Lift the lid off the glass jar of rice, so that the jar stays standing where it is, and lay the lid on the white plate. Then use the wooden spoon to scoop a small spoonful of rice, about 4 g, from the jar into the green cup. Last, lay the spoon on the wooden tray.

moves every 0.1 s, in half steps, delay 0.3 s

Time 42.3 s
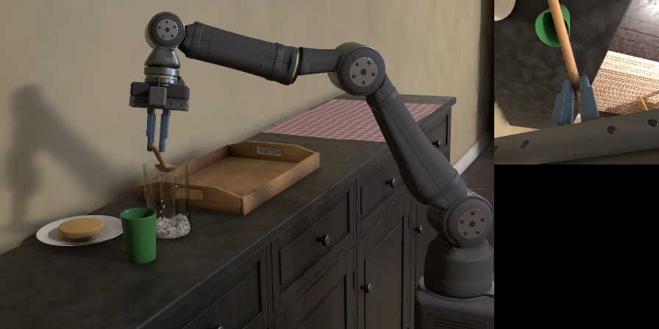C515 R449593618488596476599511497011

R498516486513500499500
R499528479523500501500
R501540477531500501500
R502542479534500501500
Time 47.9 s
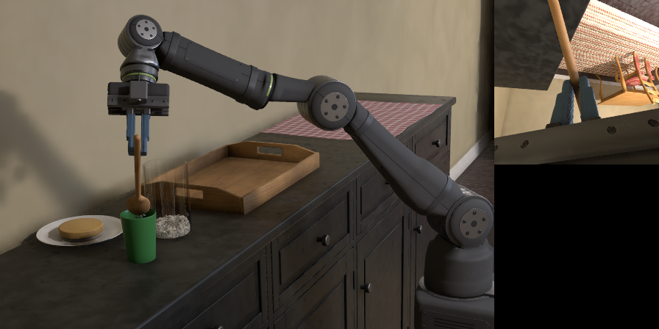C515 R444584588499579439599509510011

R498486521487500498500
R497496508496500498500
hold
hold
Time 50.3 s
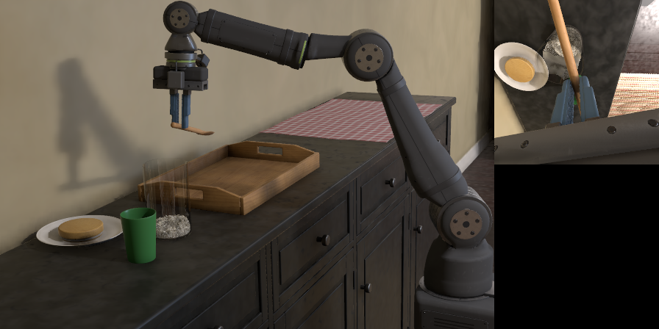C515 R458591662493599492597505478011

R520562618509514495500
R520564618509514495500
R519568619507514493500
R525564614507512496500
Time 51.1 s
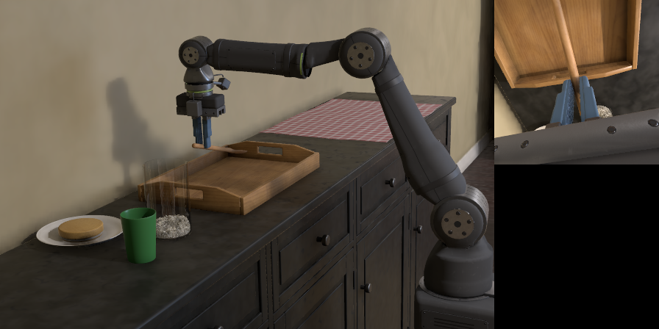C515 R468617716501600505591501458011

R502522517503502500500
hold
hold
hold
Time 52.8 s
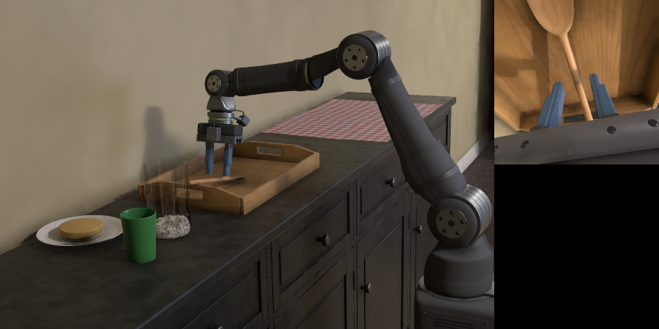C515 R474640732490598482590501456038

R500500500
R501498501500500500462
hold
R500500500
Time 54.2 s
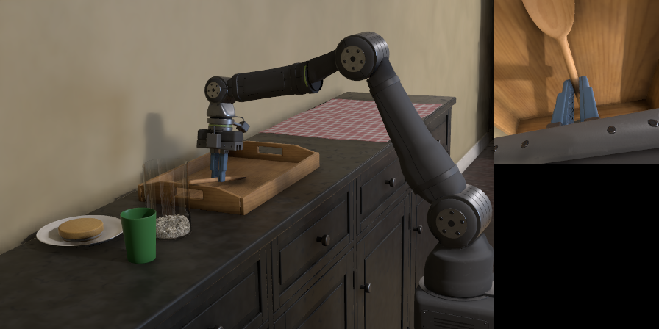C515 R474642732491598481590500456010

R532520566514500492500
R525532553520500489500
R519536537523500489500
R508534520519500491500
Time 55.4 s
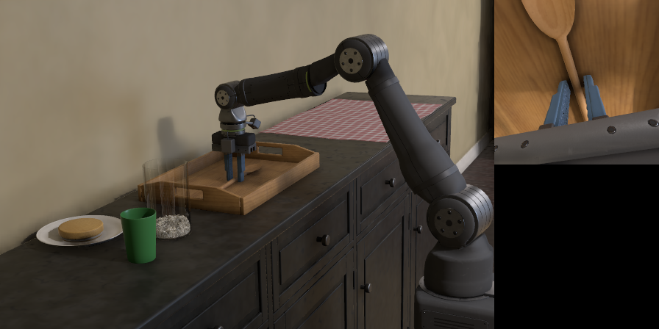C515 R485650754500600500590500456033

R501476499
R503446497500500500528
R513412491
R523390484500500500540
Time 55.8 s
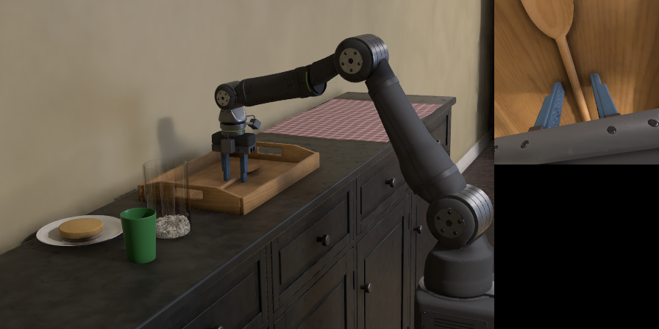C515 R485650754500600500590500456040

R529378478500500500540
R530380477499500499538
R526404481
R517440486
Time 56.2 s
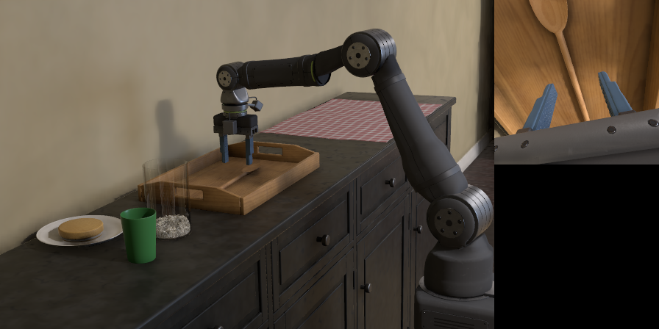C515 R488633752499600500590501456072

R507472493
R503490497
hold
hold
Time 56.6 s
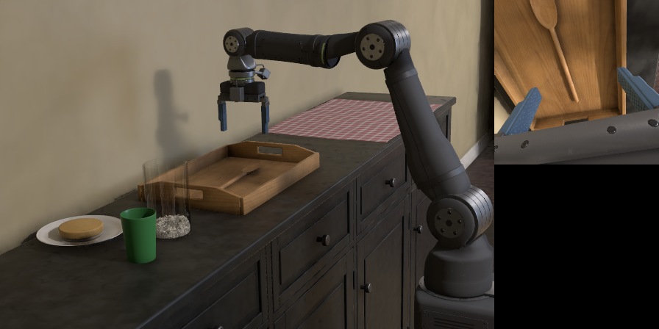C515 R492614748500600500590500456110

hold
hold
hold
hold
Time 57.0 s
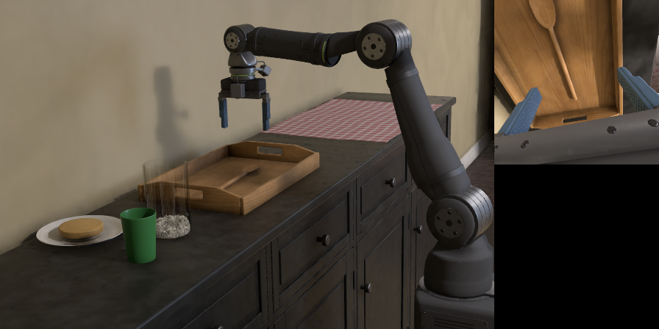C515 R493612748500600500590500456110

hold
hold
hold
hold
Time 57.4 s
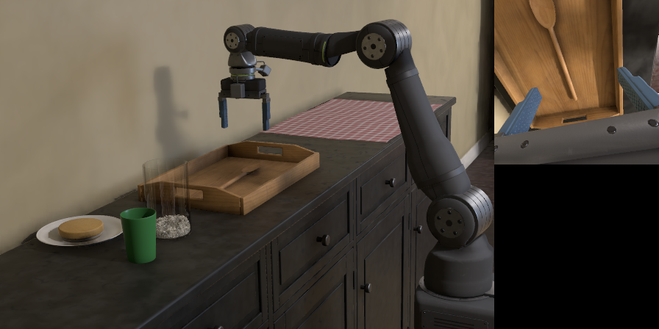C515 R493612748500600500590500456110

done
